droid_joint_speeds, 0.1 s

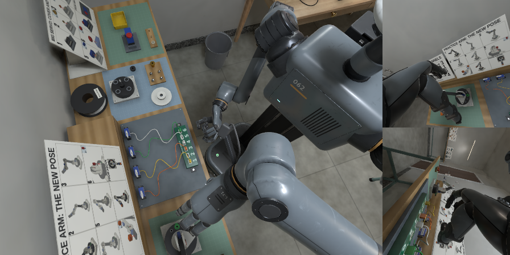R joints -58 30 -26 129 7 18 -71, 321 -208 102, 90 -23 -37, 34 91 25, 23, tips 17 19 108, 26 74 109, 6 43 74, -13 40 67. L joints 96 48 -59 98 -108 94 -112, 522 -21 462, 0 0 -100, -100 0 0, 96, tips 17 13 122, 29 -106 123, 6 -107 125, -18 -107 121. Torso joints 755. Camera 568 -50 993, -25 -21 -94, -75 66 5

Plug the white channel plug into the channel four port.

done
